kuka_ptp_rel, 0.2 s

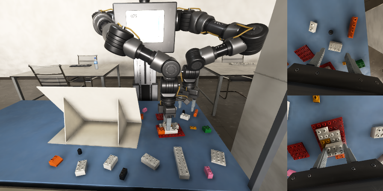R joints 75 -18 -118 65 -63 -4 -98, 440 90 45, 0 0 -100, 100 6 0, 46. L joints 72 33 -115 128 -70 -33 146, 316 222 73, 0 -1 -100, 59 80 -1, 62. Torso joints 856. Base. Camera 996 -26 436, -92 1 -38, 2 100 -2

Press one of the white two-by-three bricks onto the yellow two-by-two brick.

R: PTP_REL {A1 -0.18, A2 0.17, A3 0.43, A4 0.49, A5 -0.14, A6 -0.66, A7 1.57}
R: GRIP(36.3)
L: PTP_REL {A1 -0.01, A2 0.02, A3 -0.02, A4 0.10, A5 -0.02, A6 -0.08, A7 0.07}
